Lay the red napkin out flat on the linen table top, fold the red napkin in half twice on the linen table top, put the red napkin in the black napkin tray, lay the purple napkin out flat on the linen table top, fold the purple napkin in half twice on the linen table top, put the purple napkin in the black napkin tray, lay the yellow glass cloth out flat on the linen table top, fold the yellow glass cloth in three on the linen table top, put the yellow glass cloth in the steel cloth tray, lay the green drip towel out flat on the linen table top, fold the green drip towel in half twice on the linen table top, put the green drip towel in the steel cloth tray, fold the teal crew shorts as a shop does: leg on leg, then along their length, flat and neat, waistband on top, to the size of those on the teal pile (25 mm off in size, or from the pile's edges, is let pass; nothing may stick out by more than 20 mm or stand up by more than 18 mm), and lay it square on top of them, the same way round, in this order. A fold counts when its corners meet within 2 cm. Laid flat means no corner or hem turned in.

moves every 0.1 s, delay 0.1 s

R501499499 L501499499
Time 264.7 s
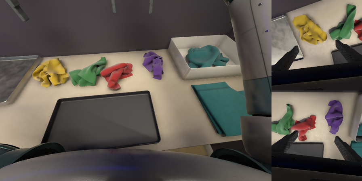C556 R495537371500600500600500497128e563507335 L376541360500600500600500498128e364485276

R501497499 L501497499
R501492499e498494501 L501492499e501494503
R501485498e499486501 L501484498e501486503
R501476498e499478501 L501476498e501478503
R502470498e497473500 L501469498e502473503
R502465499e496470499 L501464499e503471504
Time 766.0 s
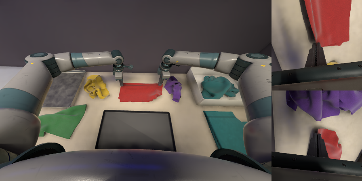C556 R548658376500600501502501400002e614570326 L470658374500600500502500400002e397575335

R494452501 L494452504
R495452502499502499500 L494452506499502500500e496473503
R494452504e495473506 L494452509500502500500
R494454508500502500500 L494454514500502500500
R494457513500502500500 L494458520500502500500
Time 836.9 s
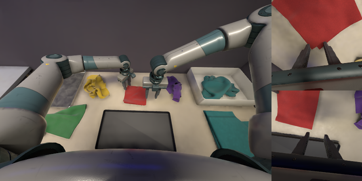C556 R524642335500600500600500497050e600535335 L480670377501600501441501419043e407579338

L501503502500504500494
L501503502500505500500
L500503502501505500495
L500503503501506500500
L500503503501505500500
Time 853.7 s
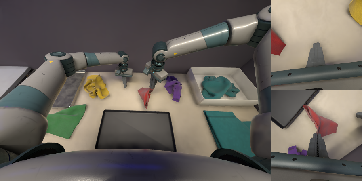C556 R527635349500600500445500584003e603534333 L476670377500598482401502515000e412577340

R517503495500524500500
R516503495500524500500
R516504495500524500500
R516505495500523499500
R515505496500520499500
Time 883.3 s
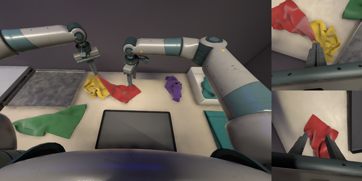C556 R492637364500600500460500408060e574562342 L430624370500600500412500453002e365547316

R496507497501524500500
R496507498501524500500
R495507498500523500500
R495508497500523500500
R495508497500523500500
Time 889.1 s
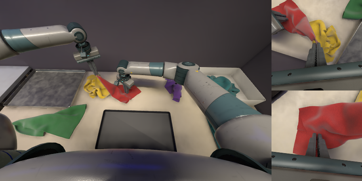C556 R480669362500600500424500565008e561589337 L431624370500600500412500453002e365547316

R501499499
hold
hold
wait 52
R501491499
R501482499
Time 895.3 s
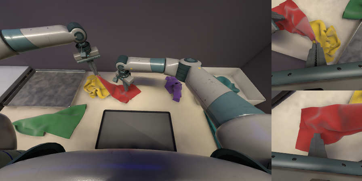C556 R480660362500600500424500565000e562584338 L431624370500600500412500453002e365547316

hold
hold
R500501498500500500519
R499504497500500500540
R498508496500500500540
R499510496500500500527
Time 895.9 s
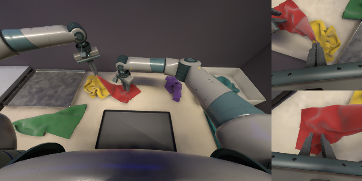C556 R480661361500600500424500565040e561585338 L431624370500600500412500453002e365547316

R499512497
R500513499
R500514499
R501514499
R501512499
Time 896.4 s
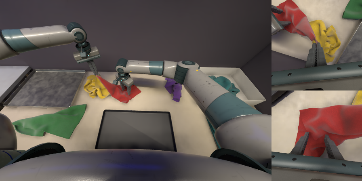C556 R479666361500600500424500565055e561587337 L431624370500600500412500453002e365547316

R501509499
R501505499
hold
hold
hold
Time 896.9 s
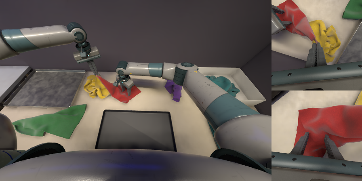C556 R480670361500600500424500565055e560589336 L431624370500600500412500453002e365547316

hold
R501499499500500500490
R501499500500500500490
R501499500500500500490
hold
R501499499500500500494
hold
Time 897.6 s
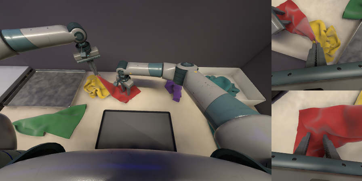C556 R480670361500600500424500565043e560589336 L431624370500600500412500453002e365547316

R500499498500500500491
R501499499
R501499499500500500493
R501499499
R500499499501500501492
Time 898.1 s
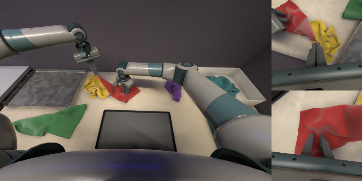C556 R480670361500600500424501565022e560589336 L431624370500600500412500453002e365547316

R501499499
R501499499500500500495
R501499499500500500500
R500499498500500500495
R501499499
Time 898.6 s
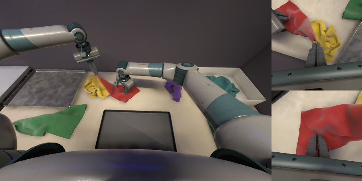C556 R479670361500600500424500565007e560589336 L431624370500600500412500453002e365547316

R501499499
R501499499
hold
R501499499
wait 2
R501496499500500500507
R501492499500500500516
R501486499
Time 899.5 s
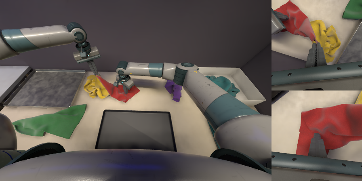C556 R480669361500600500424500565002e560589336 L431624370500600500412500453002e365547316

R501482499500499500506
R501482499500495500500
R501485499500489500500
R500489499500483500500
R500492499500480500504
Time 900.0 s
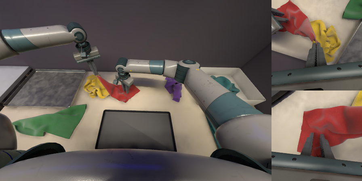C556 R480664361500600500421500561022e561586338 L431624370500600500412500453002e365547316

R500493499500478500500
R501494499500478500500
R501494499500478500500
R501494499500478500505
R501494499500477500500
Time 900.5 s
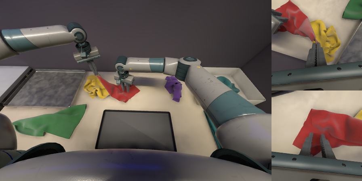C556 R479661361500600500406500535026e561583339 L431624370500600500412500453002e365547316

R500494499500477500500e498490503
R500494499500477500500
R501495499500478500504
R501495499500478500500
R501496499500478501500
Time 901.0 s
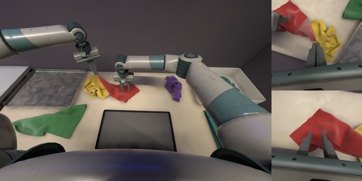C556 R479659361500600500400500503035e561579340 L431624370500600500412500453002e365547316

R501496499500478501500
R501497499500478500504
R501497500500477500500
R501497500500477500503
R501497500500477500500
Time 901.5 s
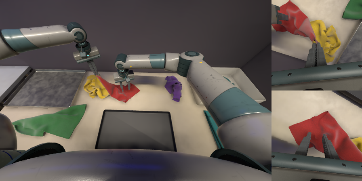C556 R479658361500600500404500471039e561577340 L431624370500600500412500453002e365547316

R501497499500478500500
R501498499500478500500
R500498499500478500503
R500499500500481500500
R501499500500485500500
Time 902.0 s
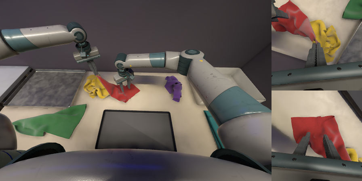C556 R479657361500600500419500442045e561575341 L431624370500600500412500453002e365547316

hold
hold
hold
hold
R495507502500500500503
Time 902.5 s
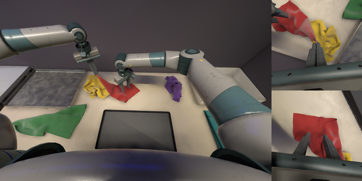C556 R479657361500600500427500432045e561574341 L431624370500600500412500453002e365547316

R490515505501500500496
R487524506
R489527507
R492524504
R496519502
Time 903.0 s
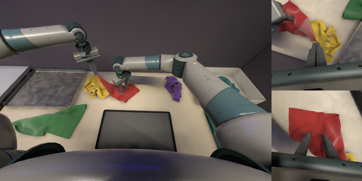C556 R475665364501600500427501432041e556578340 L431624370500600500412500453002e366547316

R499512500 L501498498
R501507500
hold
R501501499
hold
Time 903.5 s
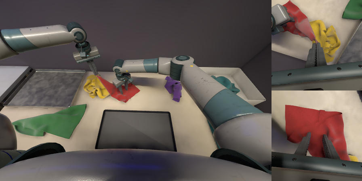C556 R475669364500600501427501432041e553582339 L430624370500600500412500453002e365547316

hold
R501500499500500500494
R501500498
R500500498500500499493 L501499499
R499500497
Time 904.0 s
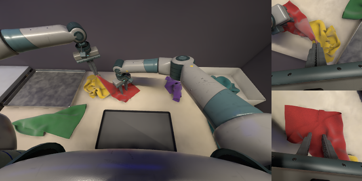C556 R475670364500600501427501432029e554582339 L430624370500600500412500453002e365547316

R499500497500500500495
R498500496
R498500496500500500494
R498500496
R498500496501500500495
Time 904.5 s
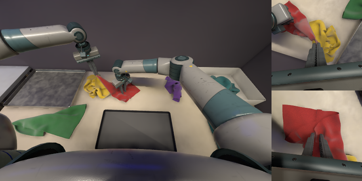C556 R473670363501600500427501432018e552582339 L430624370500600500412500453002e365547316

R498500496
R498500496500500500496
R498500496
R497500496500500500495
R497500495
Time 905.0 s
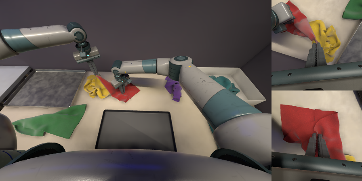C556 R472670362501600501427501432002e552582339 L430624370500600500412500453002e365547316

R497500495
hold
R499500497
hold
hold
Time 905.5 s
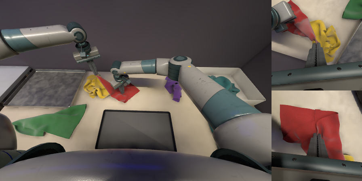C556 R472670361501600501427501432002e551582339 L430624370500600500412500453002e365547316

hold
R500494498
R501487498
R503478498
R506471498
R510465499 L501498499500499500500
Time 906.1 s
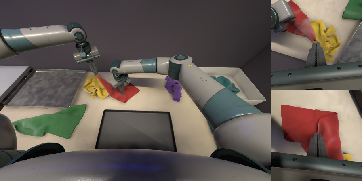C556 R472667361501600501427501432002e552580339 L430624370500600500412500453002e365547316

R513461499
R519457500 L502496499500497500500
R526453500 L503495499500496500500
R533451501499500500500 L504492498501496500500
R539452502 L505491498501496500500
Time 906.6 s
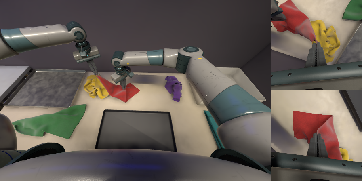C556 R477651361500600501427501432002e560571342 L431623370500600500413500451002e366547316

R542454502 L506490498500496500500
R543456502 L506489499500496500500
R538463502 L506490499
R531471501 L504492499500498500500e505494504
R519483500 L503495499
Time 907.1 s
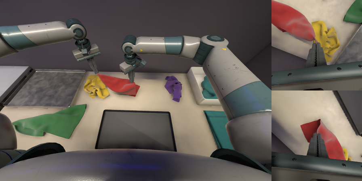C556 R493632363500600501427501432002e576560342 L432620370500600500416500446002e366545317

hold
R504497499
hold
hold
hold
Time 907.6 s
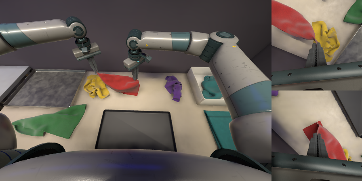C556 R498628363501600500427501432002e580557341 L433619370501600500416500445002e366544317

R501499499
hold
L502499499
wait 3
R502498499 L502497498
R506491500 L504493498500499500500
R512482502 L508486499500497500500
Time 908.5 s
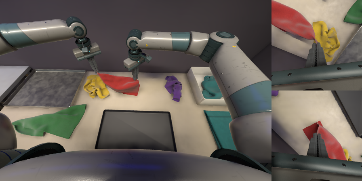C556 R498628363500600500427501432002e580557341 L433619370500600500416500445002e367544317

R521469506 L514478501500496501500
R528460509 L519470503500494501500
R533454512 L522466505500494501500
R534452513 L523464507500493500500
R534452516e520471493 L523463509500493500500
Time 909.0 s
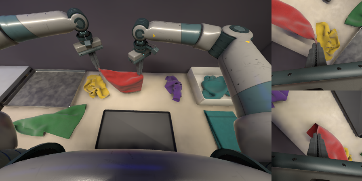C556 R506616366500600501427500432002e587550340 L438610371500600500420500440002e370539320

R533453518 L523463511500493500500
R533455519 L523463513500493500500
R533458520 L523465515500494500500
R532462522 L522466518e528481515
R529466523 L521468522501498500500
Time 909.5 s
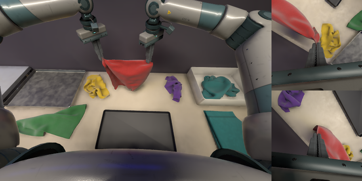C556 R519598374500600500427500432002e595540337 L447596376500600499426500433002e379533326

R528469524500500500500 L520470525
R526471525 L520472529
R525473527 L519473532
R523475527 L517475533
R519481523 L514479529
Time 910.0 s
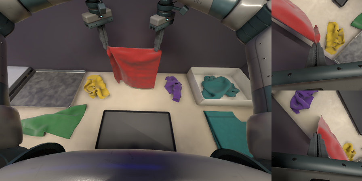C556 R530586384499600500427499431002e598534335 L456584387500600500427500432002e391526332

R515486517 L511484523
R509491510 L506490513
R505495504
hold
hold
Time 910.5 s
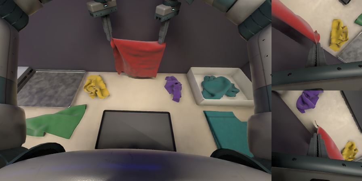C556 R535580391499600500427499431002e597531334 L460579396500600500427500432002e401524335

R501500499
hold
hold
hold
hold
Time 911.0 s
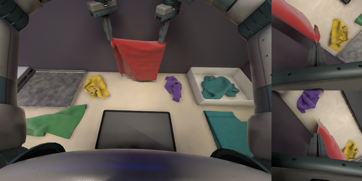C556 R535580392499600500427499431002e597531334 L460578396501600500427501432002e401524335

hold
hold
hold
hold
hold
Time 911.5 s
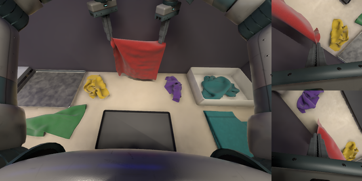C556 R535580392499600500427500431002e597531334 L460578396501600500427501432002e401524335

hold
hold
hold
hold
hold
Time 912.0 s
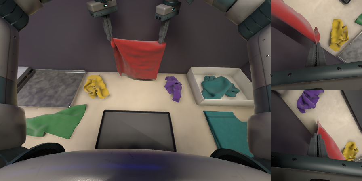C556 R535580392499600500427500431002e597531334 L460578396501600500427501432002e401524335

hold
hold
hold
hold
hold
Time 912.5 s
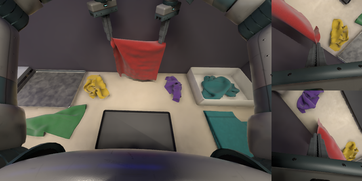C556 R535580392499600500427500431002e597531334 L460578396501600500427501432002e401524335

hold
hold
hold
hold
hold
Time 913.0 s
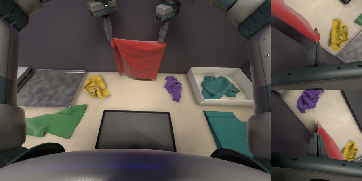C556 R535580392499600500427500431002e597531334 L460578396501600500427501432002e401524335

hold
hold
hold
hold
L497500499501503501500
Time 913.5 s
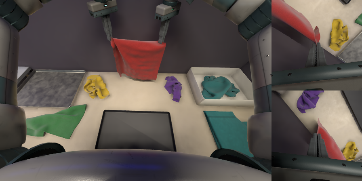C556 R535580392499600500427500431002e597531334 L460578396501600500427501432002e401524335

L497500499503507502500
L497500499505512503500e498497498
L497500499508516504500
L498500499509519505500
L498501499509520505500
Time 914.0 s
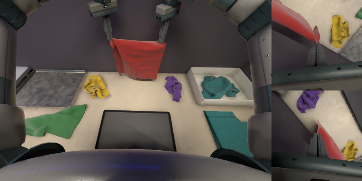C556 R535580392499600500427499431002e597531334 L460578397499600505420502440002e400523335

L498501499509521505500
L497501500509521505500
L497501500509521505500
L497501500509521505500
L497501499509521505500
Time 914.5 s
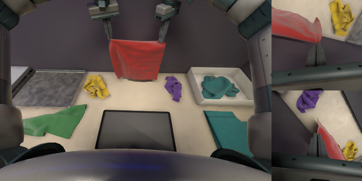C556 R535580392499600500427499431002e597531334 L461579397496598519406503466002e396523333

L497501499509521505500e488501494
L498501499509521505500
L498500499509520505500
L498500500510520505500
L497500499509520505500
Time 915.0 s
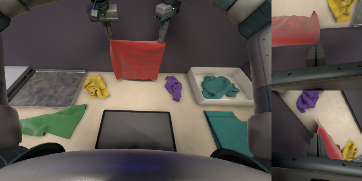C556 R535579392499600500427499431002e597531335 L461579397498595532400500495002e391523330

L497500499508518505500
L497500499506514504500
L496500499504509503500
hold
hold
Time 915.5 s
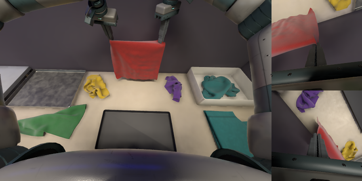C556 R535579392498600500427499431002e597531335 L462579398502591542402494517002e386524328

hold
hold
hold
hold
hold
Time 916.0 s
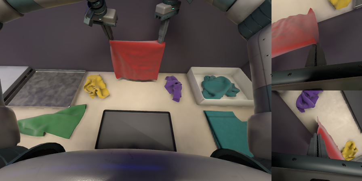C556 R535579392498600500427499431002e597531335 L462579398503591542402494519003e386524328

hold
hold
hold
hold
hold
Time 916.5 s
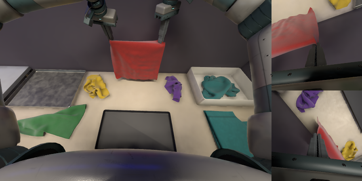C556 R535579392498600500427499431002e597531335 L462579398503591542402494519003e386524328

hold
R504500488 L496501488498500502500
R504500476 L496501476496500502500
R503500458 L497501458492500502500
R502500444500500498500 L497501443489500502500e491493493
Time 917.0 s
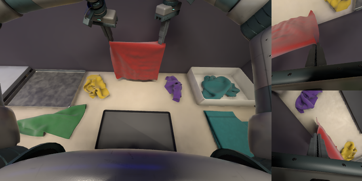C556 R535579388499600500427499431002e598531334 L462579394502592540402494519002e385524327

R501500435 L496501434487500502500
R501500432 L496501431487500502500
R500501432 L495502430486500501500
R500502432 L495502430486500502500e490495492
R500503432 L495502431487500502500
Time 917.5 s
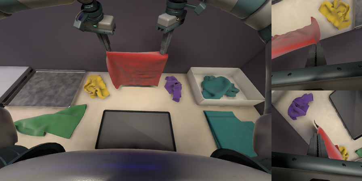C556 R534580363499600501427500431002e610531329 L462581368502597525402497519002e381522324

R500502431e515495490 L495502431488501502500
R500502430 L496503430489501501500
R500503431 L496503431490501501500e491496491
R500505432 L495504432490500501500
R501508438e505495495 L495507439489500501500
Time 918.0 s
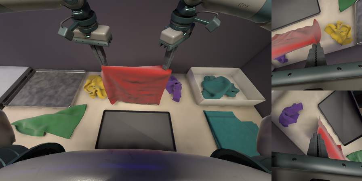C556 R533581336499600501427501431002e616529325 L461581341501599510402499520002e377520321

R502514462 L496514462490500501500
R502521490 L497522490
R503528515 L497528514
R503531528 L498531527
R504532532 L499531532e504521510
